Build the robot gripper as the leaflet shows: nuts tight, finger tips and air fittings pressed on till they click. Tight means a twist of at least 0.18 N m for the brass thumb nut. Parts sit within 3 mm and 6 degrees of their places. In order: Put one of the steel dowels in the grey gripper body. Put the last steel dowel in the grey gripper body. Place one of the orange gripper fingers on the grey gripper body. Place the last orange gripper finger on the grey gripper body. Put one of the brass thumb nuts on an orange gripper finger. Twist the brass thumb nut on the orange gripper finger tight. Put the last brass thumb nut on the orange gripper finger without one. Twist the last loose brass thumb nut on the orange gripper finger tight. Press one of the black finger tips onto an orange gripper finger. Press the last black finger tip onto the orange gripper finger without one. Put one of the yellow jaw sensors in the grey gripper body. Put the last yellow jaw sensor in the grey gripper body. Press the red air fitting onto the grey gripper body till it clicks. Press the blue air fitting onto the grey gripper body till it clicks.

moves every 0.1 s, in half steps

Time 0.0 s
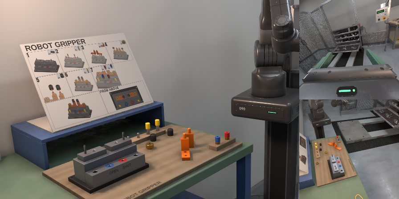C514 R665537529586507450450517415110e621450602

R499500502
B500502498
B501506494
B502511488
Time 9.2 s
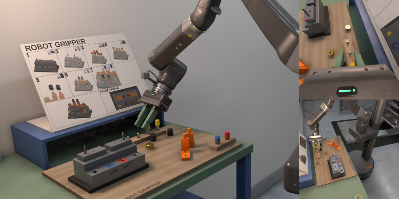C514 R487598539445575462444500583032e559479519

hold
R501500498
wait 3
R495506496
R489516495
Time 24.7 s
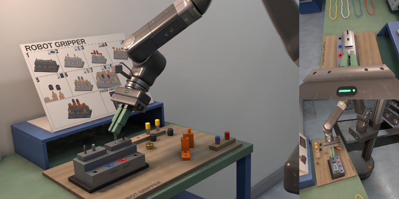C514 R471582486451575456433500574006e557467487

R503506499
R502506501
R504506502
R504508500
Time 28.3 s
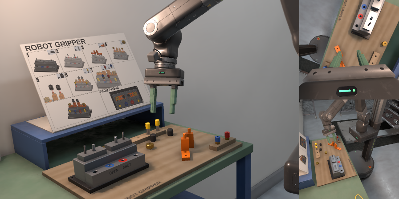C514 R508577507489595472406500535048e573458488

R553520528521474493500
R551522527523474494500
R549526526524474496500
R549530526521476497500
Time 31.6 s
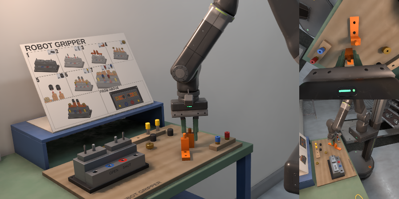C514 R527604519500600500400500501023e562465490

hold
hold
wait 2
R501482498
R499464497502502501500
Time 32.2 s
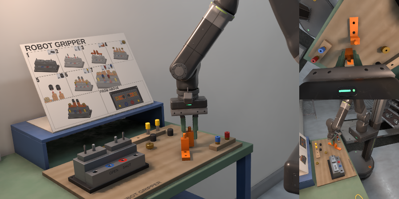C514 R527601519500600500400500502023e563464490

R490440493502504501500
R480422486500508500500
R466414479500514500500
R452418470500520500500
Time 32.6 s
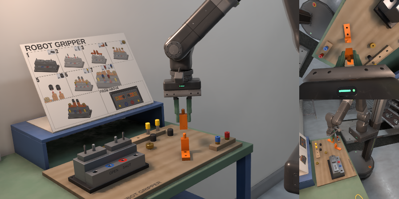C514 R521585515500600501401500510023e573458484

R439430461500526500500
R430442457500528500500
R424452454499530502500
R421462452499532502500
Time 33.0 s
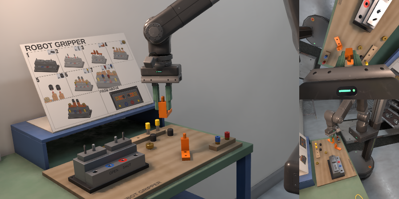C514 R505573505500600501405500532023e574457479

R417472451500534500500
R415480447500534500500
R415488447499534502500
R416496448499536502500
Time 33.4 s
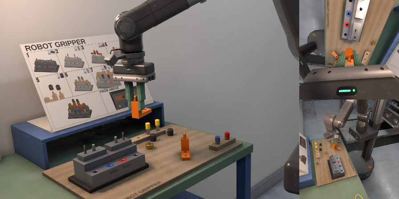C514 R485569494501600500417500556023e564462474

R418506449499534502500
R423516453499532502500
R442524465499524502500
R463528475499516502500
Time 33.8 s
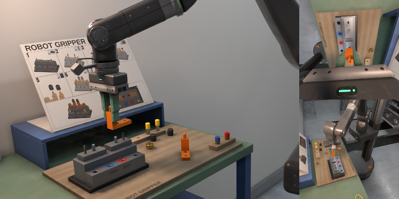C514 R470574484501600500431500573023e551471470

R485520490
R498508499
R504502502
R503500499500500500500
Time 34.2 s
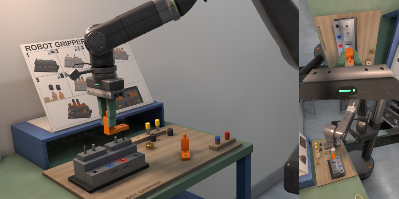C514 R468576484500600500433500574023e549473469

hold
hold
R504498502
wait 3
R502502501
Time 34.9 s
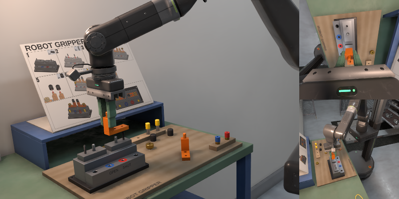C514 R468576484500600500433500574023e549473469

R504506502500502500500
R504506502
R504504502
R503506499
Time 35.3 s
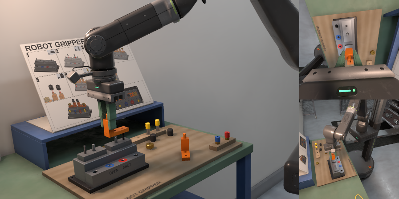C514 R468578484500600500433500575023e548473469

R503508499
R502512501
R502516501
R502518501
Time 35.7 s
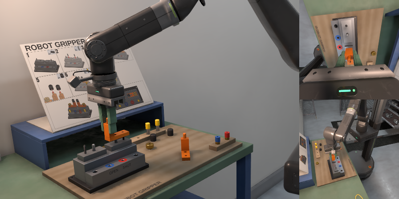C514 R468581484500600500433500575023e547475469

R503516499
R502512501
R502508501
R502504501
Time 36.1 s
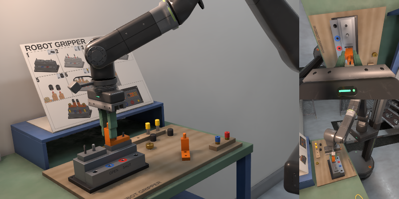C514 R468584484500600500433500575023e545476469

hold
hold
R502504501500500500515
R502504501500500500508
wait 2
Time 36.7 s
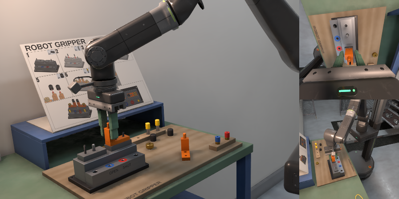C514 R468585484501600500433501575038e545476469

hold
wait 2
R504498500
hold
hold
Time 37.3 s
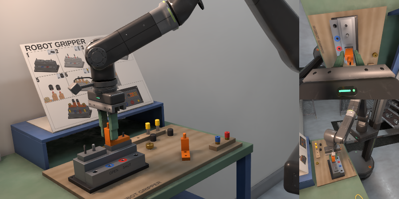C514 R468585484500600500433500575031e545476469

hold
R502492501
R502484501
R502476501
R502468501
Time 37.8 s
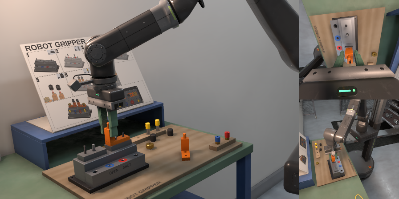C514 R468582484500600500433500575031e546475469

R504460500
R506456501500498500517
R515454505500494500500
R531458515500488500500
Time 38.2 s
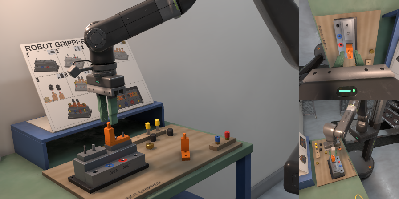C514 R469573484500600500432500573031e551471470

R555472525500480500500
R575488534500472500500
R586502538500466500500
R590514539500464500500
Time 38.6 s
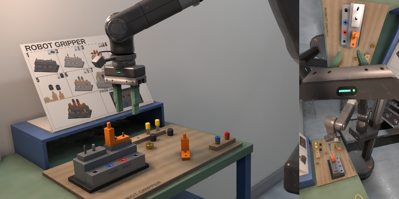C514 R484570491500600500418500558048e561463473

R589524541500464500500
R589530541500464500500
R590536539500464500500
R590540539500464500500
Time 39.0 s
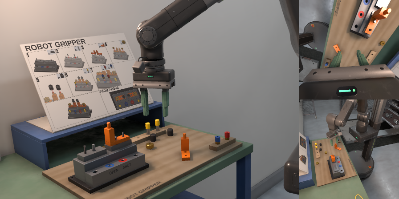C514 R504577500500600500406500533048e570458476

R584546537501466498500
R576550535501470498500
R558550526500478500500
R539542517500486500500
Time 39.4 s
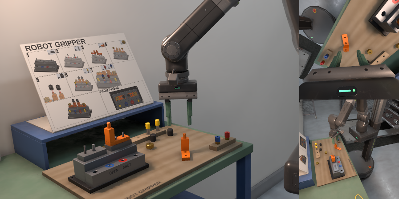C514 R520588507500600499401500511048e572458481

R519526507502492501500
R508512502
R503504499500500500500
hold
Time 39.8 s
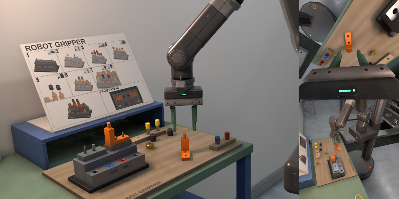C514 R522592508500600500400500507048e570459481

hold
hold
hold
R502512501
R504526502
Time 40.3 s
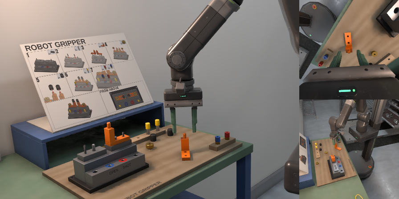C514 R522594508500600500400500507048e569459482

R504534502500498500500
R503536499
R503534499
R503528499
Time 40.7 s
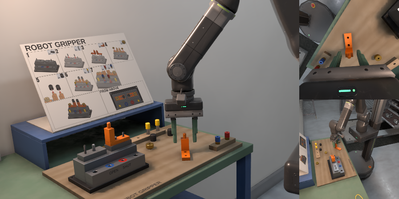C514 R522602508500600500400500506048e563463483

R503518499
R502510501
R502504501
hold
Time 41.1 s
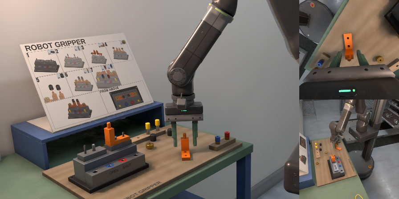C514 R522604508500600500400500506048e561465484

R503498499500500500460
R503498499500500500460
R503498499500500500460
R500500500500500500463
hold
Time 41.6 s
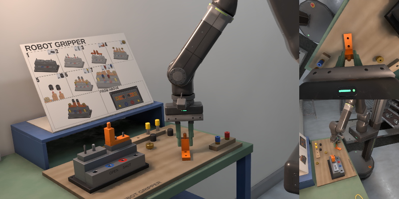C514 R522604508500600500400500506023e561465484

hold
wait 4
R497484496
R490464493502504501500
R478442487500510500500
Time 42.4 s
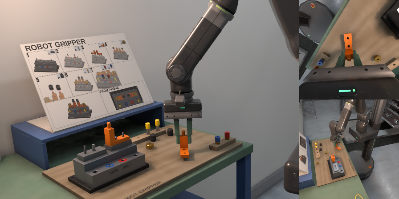C514 R521600508500600500400500508023e563463482

R461426479500516500500
R449420473500520500500
R442420469500522500500
R438422468499522502500
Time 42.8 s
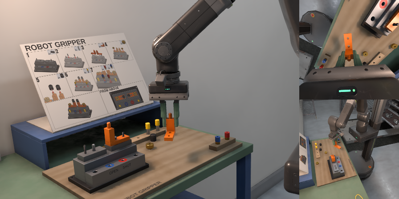C514 R510583502500600500402500522023e570459478

R434426466499524502500
R433428465500526500500
R429432463500526500500
R427438462500528500500
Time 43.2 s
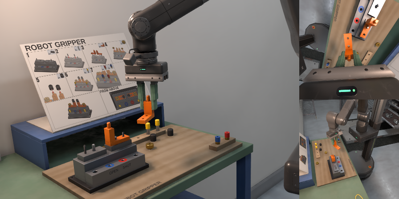C514 R494568494500600501409500540023e569459474

R424442459499528502500
R419452456499530502500
R416464457500532500500
R420490459500530500500
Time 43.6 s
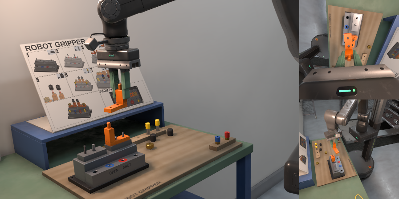C514 R476557485501600501421500561023e561464470

R429516463499526502500
R445548471499520502500
R462570482499516502500
R480570490
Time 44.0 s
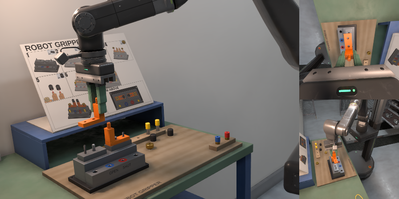C514 R463567478501600500432500573023e548474467

R495558496499502502500
R503534499
R503512499
R502502501
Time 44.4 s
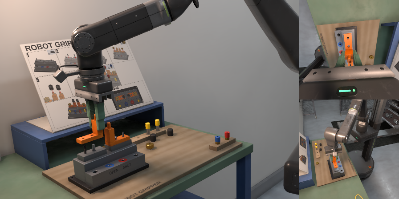C514 R462576477500600500433500574023e545477466

hold
hold
R504498500
hold
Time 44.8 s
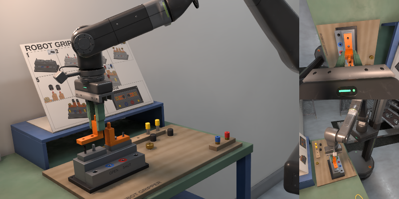C514 R462576477500600500433500574023e545477466

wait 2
R502500501
R504504502
R504506502
R504506502
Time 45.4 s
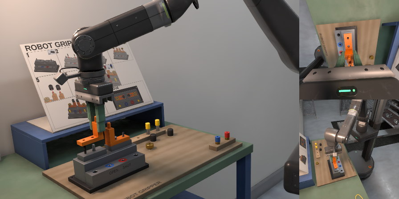C514 R462577478500600500433500574023e544477466

R503506499
R503508499
R502512501
R504516502
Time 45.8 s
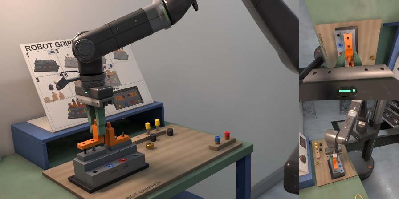C514 R462580477500600500433500574023e543478466

R504516502
R503516499
R503514499
R502510501
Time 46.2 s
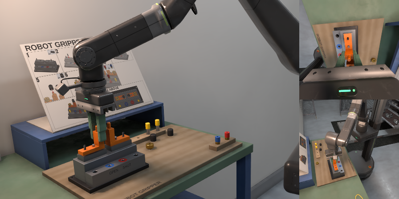C514 R462584477500600500433500574023e542479466

hold
hold
R502502501500500500515
R502502501500500500508
hold
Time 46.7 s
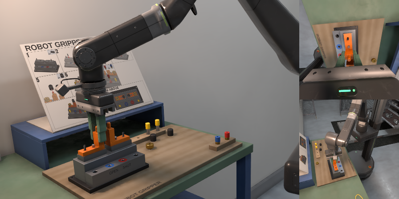C514 R462584477500600500433500574027e542480466

hold
R504498500
hold
hold
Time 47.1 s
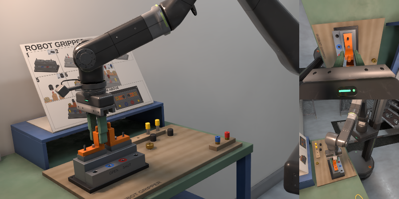C514 R462584477500600500433500574031e542480466

hold
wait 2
R502492501
R502484501
R504476502
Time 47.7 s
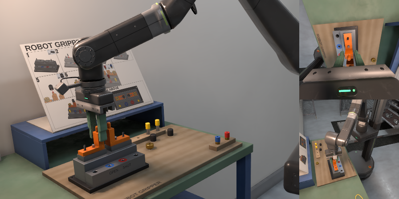C514 R462582477500600500433500574031e542479466

R504468502
R502460501
R502454501500500500519
R503448504500496500500
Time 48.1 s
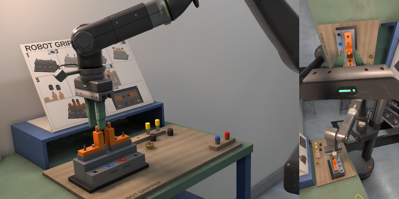C514 R462574478500600500432500574031e545476466

R504446511500490500500
R503458521500482500500
R500474531500474500500
R499490538500468500500
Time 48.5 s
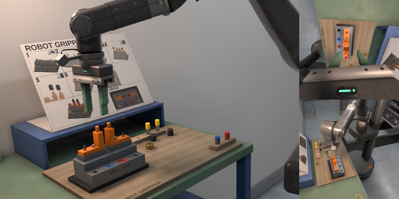C514 R461566483500600500421500562050e547474469

R501504538500464500500
R501514538500462500500
R500518540500464500500
R500524540500464500500
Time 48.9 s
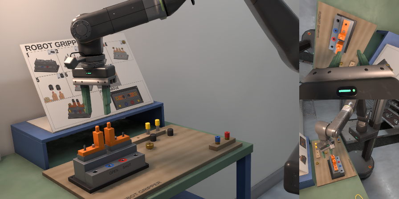C514 R461570492501600500407501537050e545476473

R500526540502464501500
R500530540502464501500
R500532540500464500500
R500534540499464502500
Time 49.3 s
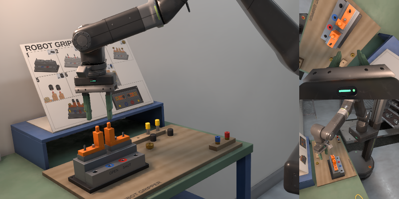C514 R460577500500600500400500509050e542479477

R500538540499462502500
R500540540500462500500
R500542540500464500500
R500544540500464500500
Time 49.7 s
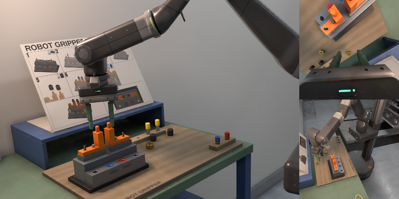C514 R460587509500600500402500481050e538484482

R500546540500464500500
R501550538500464500500
R501554538502466501500
R500550531501472503500
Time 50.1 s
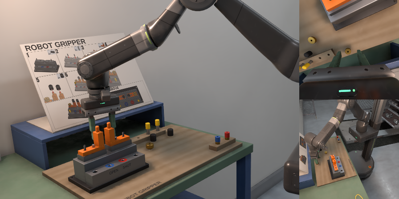C514 R459598518500600500411500455050e534491487

R502542523499480502500
R503526512500488500500
R502512505
R502502501
